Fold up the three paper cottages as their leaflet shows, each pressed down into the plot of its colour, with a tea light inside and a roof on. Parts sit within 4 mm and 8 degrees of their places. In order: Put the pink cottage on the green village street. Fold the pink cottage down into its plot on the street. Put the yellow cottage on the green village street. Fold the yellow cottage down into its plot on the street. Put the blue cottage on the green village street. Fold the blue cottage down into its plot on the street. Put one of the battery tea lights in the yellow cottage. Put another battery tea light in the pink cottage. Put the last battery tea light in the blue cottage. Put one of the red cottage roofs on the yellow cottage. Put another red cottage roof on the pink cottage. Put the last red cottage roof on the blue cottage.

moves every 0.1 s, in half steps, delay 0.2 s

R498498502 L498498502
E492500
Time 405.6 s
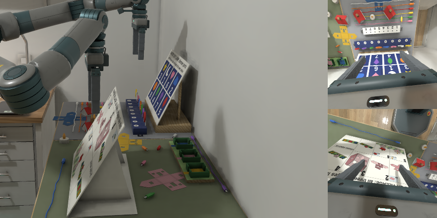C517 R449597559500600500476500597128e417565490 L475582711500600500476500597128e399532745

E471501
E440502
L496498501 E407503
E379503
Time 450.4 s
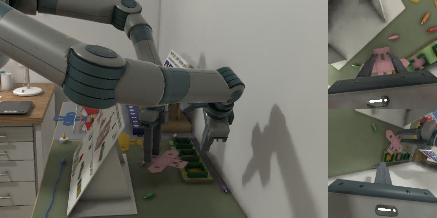C517 R535611516494582557490443582000e469542431 L497641561500600500538500592057e466527627

hold
hold
hold
hold
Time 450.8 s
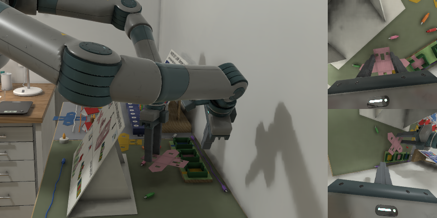C517 R535608512493582557490443581000e468540428 L497640561500600500538500593057e466527627

L501500507500498500500
L505500513500494500500
L512500523500488500500
L519500532500484500500
L527500540498478499500
L532500546498476499500
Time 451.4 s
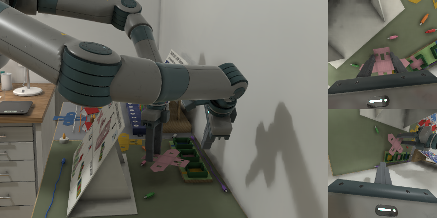C517 R535608512493582557490443581000e468540428 L498641562500600500536500593057e466527627

L537500551500474500500
L536500553500472500500
L538500553501472498500
L535502554501472498500
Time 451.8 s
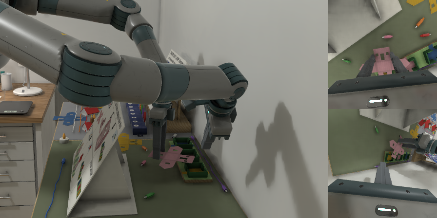C517 R535608512493582557490443581000e468540428 L504641570500600500523500597057e465528631

L534502554501472498500
L535504554500472500500
L536510553500474500500
L535516550500476500500
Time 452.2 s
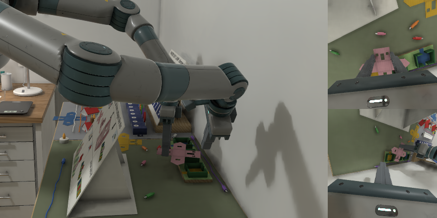C517 R535608512493582557490443581000e468540428 L510642578500600500507500600057e464529635

L532520542501480498500
L530518537501482498500
L524514530501486498500
L517510522
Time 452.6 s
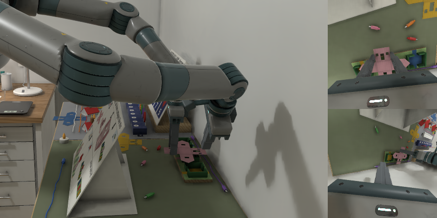C517 R535608512493582557490443581000e468540428 L516644586499600500493500600057e463532636

hold
hold
hold
L499498502
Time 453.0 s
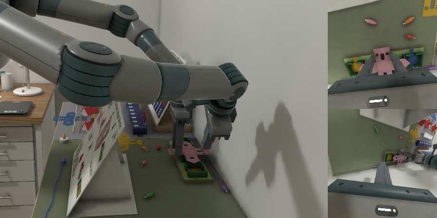C517 R535608512493582557490443581000e468540428 L519646590500600500487500599057e462534636

L499498502498498499500
hold
hold
L496500500500500500500
L494504499
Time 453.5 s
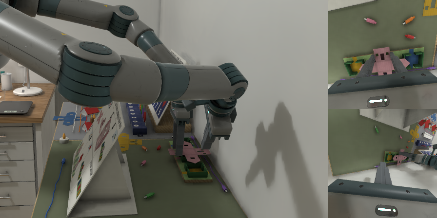C517 R535608512493582557490443581000e468540428 L520646590500600500487500599057e462535636

L494506499
L494506499
hold
hold
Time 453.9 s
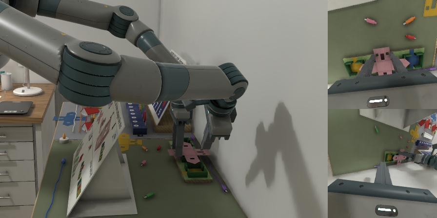C517 R535608512493582557490443581000e468540428 L520647590500600500487500599057e462535636

hold
L497498501500500500511
hold
hold
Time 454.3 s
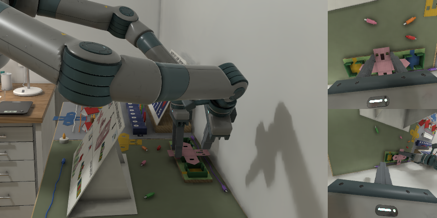C517 R535608512493582557490443581000e468540428 L519648590500600500486500599057e462535636

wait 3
L497494503
L497490503500500500503
L498484504
L501480503500500500497
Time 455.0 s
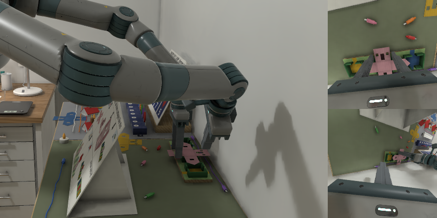C517 R535608512493582557490443581000e468540428 L519648590500600500487500599068e462535636

L508480501
L516484503500500500497
L526490505
L532496507500500500497
